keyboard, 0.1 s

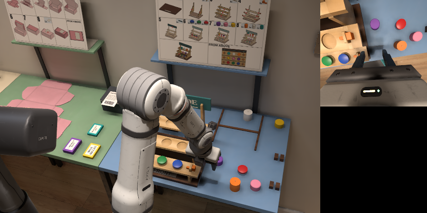R 64 986 784, 11 97 24, 90 1 -44, 52. Base. Camera 1090, -7 66 75, 99 11 0

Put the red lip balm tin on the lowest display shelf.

> d20 f6 w3 i1
